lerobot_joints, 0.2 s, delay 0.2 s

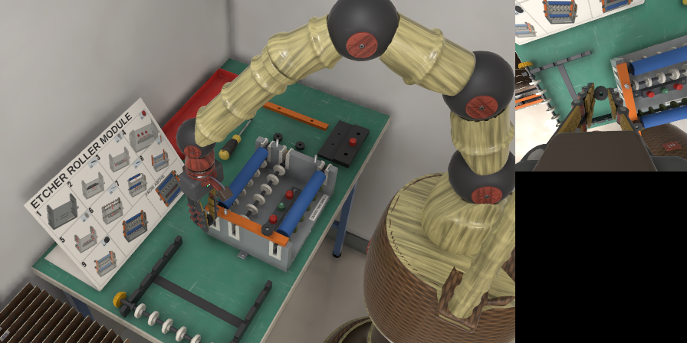R joints -21 19 35 87 -1 39 36, 568 203 159, 0 -1 -100, -26 -97 1, 27. Torso joints 361. Base. Camera 95 818 1232, 31 -57 -76, -88 -48 0
{"j1.pos": -20.8, "j2.pos": 19.0, "j3.pos": 34.8, "j4.pos": 87.4, "j5.pos": -0.5, "j6.pos": 38.9, "j7.pos": 36.3, "grip.pos": 20, "t1.pos": 360.9, "forward.pos": 0.0, "left.pos": 0.0, "turn_left.pos": 0.0}

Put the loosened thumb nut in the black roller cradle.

{"j1.pos": -24.4, "j2.pos": 24.9, "j3.pos": 34.3, "j4.pos": 82.1, "j5.pos": -0.2, "j6.pos": 38.4, "j7.pos": 55.2, "grip.pos": 14, "t1.pos": 360.9, "forward.pos": 0.2, "left.pos": -0.1, "turn_left.pos": 0.0}
